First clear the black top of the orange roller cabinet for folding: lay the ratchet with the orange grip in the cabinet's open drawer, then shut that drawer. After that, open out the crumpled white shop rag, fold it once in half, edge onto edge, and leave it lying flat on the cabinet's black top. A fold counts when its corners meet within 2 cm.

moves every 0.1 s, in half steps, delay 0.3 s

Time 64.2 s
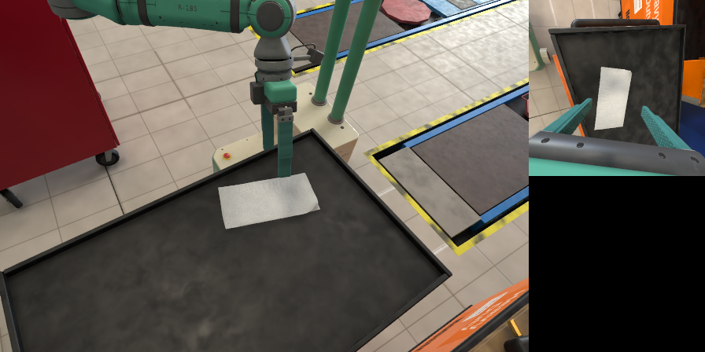C554 R517638361506595470522470407117e422579414

R511480489512500503500
R505494495
hold
R502500502
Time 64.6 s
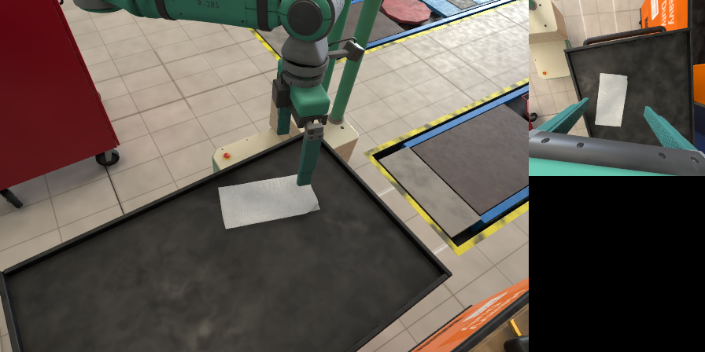C554 R523629356502600492523492403128e436572406

R502500502
R502500500
hold
hold
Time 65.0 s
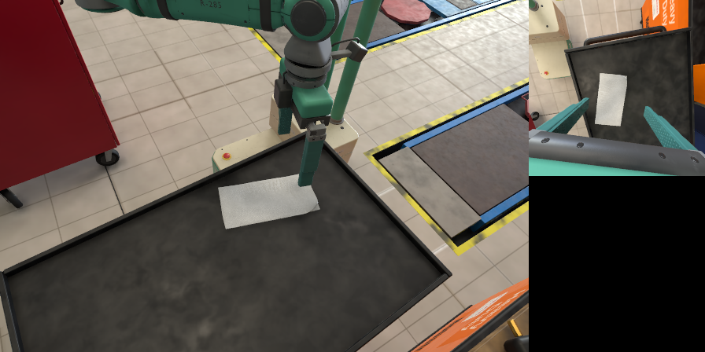C554 R523629356502600491523491403128e436572405

R500502500
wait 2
R500500500
hold
R502504498500502500482
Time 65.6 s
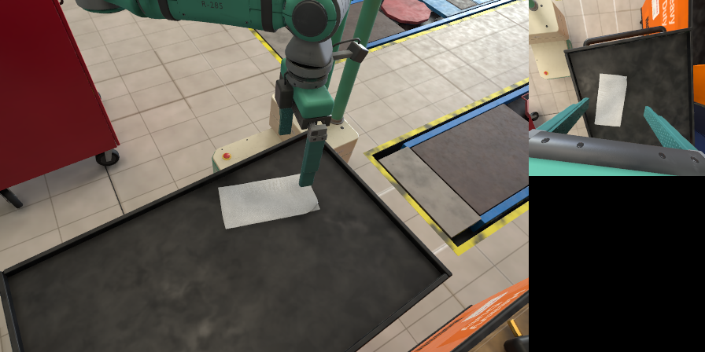C554 R523629356502600491523491403128e436572405

R512518497502500500500
R523536493504500500460e524514487
R537554490506500501460e539522478
R548566487506500501460e547534475
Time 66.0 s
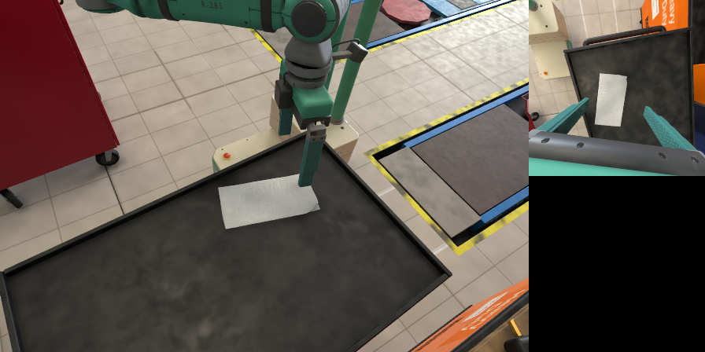C554 R523630356502600491522491403110e437573405

R546574485506500501460e551540476
R538572486506500503465e547538479
R532566488506500501500e540536485
R525560489504500500500
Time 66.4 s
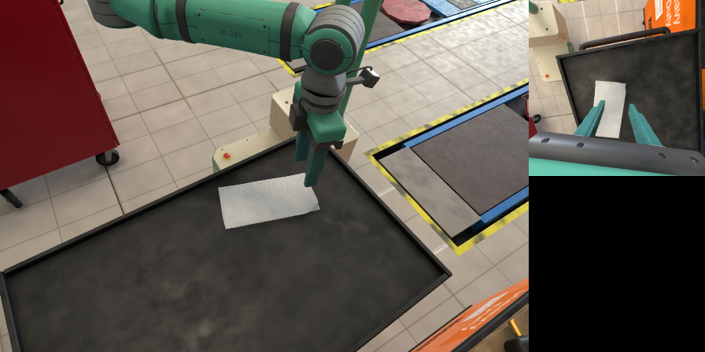C554 R533642353501600496523496403030e447580400

R515554492
R511546495
R509532493
R511524495
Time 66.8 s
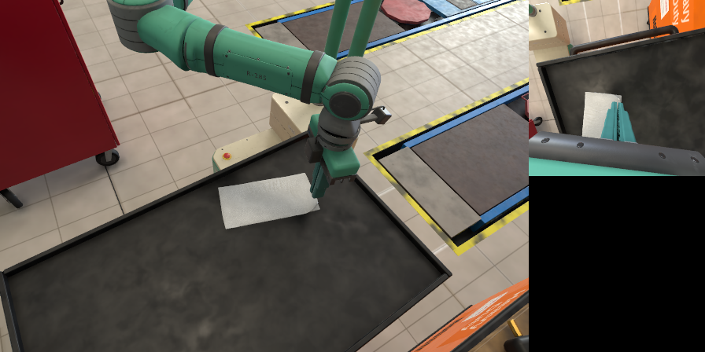C554 R539657351500600501523501403002e455587397

R509520495
R510516497
R508514497
R506512499
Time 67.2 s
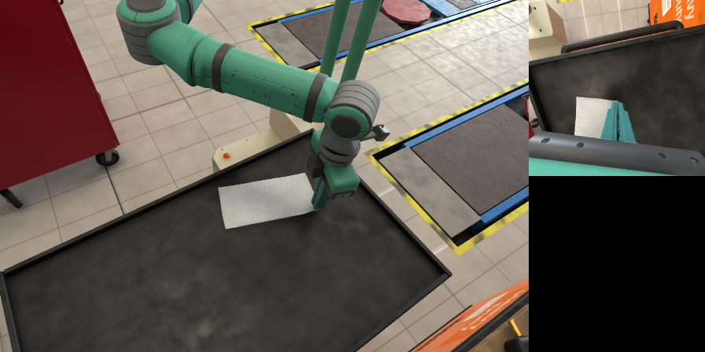C554 R540664349500600500523500403002e456591397

hold
R502502500
R502502500
hold
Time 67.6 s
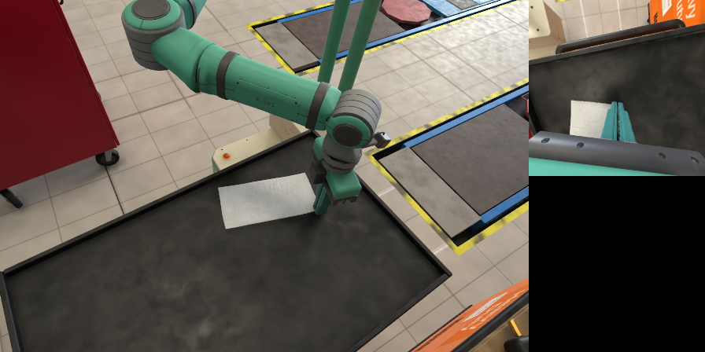C554 R541666349500600500523500403002e458592396

R504502502
hold
Re498494500
R492502497
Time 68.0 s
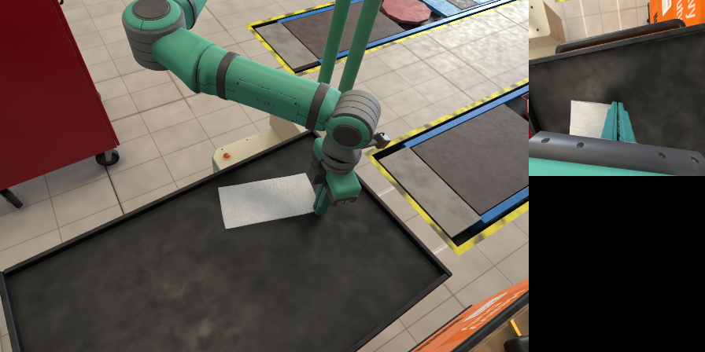C554 R542666349500600500523500403002e458593396

R496502498
R498502500
R498496500
R498482500
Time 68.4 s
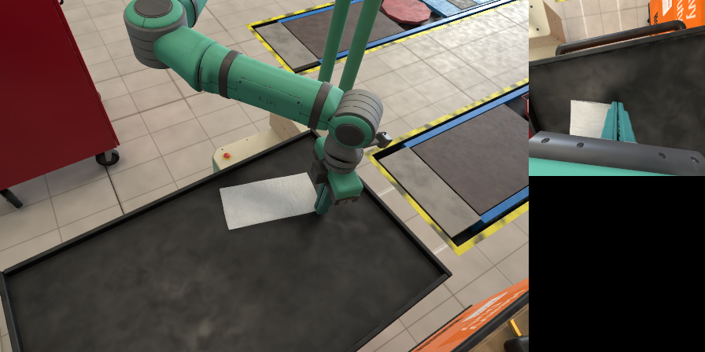C554 R542666349500600500523500403002e458592396

R500466498500500500514
R498448496
R495434491500500500540e498460500
R492418485500500500540e500450500
